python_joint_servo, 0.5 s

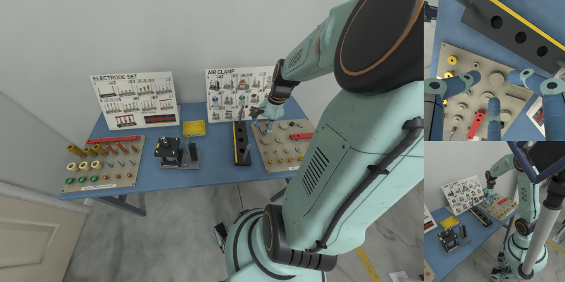R joints 32 6 117 6 51 -9, 330 -205 1038, 0 1 -100, 89 -45 0, 42, tips 0 -29 147, 25 14 146, -25 14 146. Torso joints 280. Base. Head -24 54. Camera 39 180 1520, 53 -24 -81, -41 -91 0
arm.servo_j([0.558, 0.113, 2.041, 0.097, 0.882, -0.154])
arm.gripper.move(0.042)
arm.move_thumb(0.000, -0.029, 0.147)
arm.move_index(0.025, 0.014, 0.146)
arm.move_middle(-0.025, 0.014, 0.146)
torso.move(0.280)
base.move(0.000, 0.000, 0.000)
head.move(-0.419, 0.948)

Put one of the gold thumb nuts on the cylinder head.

arm.servo_j([0.717, 0.109, 2.272, 0.145, 0.671, -0.459])
arm.move_index(0.026, 0.014, 0.146)
